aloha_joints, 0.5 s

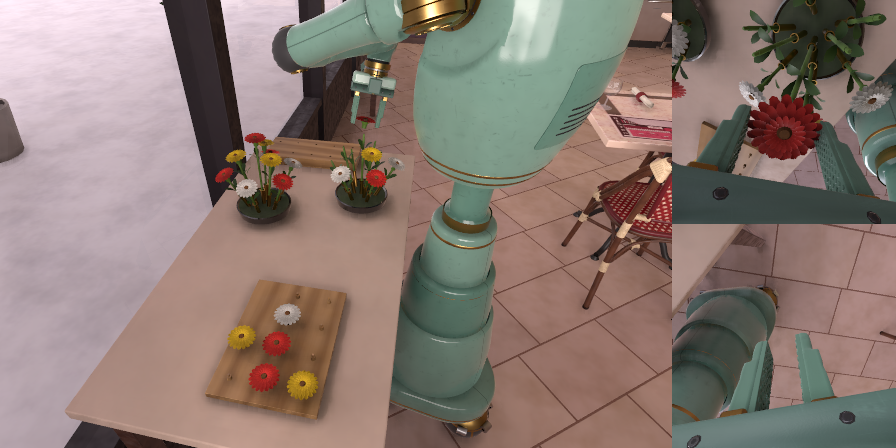R joints 37 67 -75 124 78 -86 77, 274 -298 1004, 0 0 -100, 14 -99 0, 22. L joints 66 20 -93 108 117 -132 100, 309 96 1072, -9 31 -95, -63 -75 -19, 56. Torso joints 548. Base. Camera -444 802 1551, 60 -48 -63, -63 -78 0
[1.148, 0.341, -1.626, 1.885, 2.048, -2.305, 1.747, 0.51, 0.645, 1.177, -1.313, 2.164, 1.354, -1.500, 1.344, 0.20, 0.548, 0.000, 0.000, 0.000]

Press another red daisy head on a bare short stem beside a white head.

[1.156, -0.041, -1.626, 1.452, 2.115, -2.387, 1.648, 0.42, 0.646, 1.176, -1.313, 2.166, 1.355, -1.502, 1.346, 0.20, 0.548, 0.000, 0.000, 0.000]
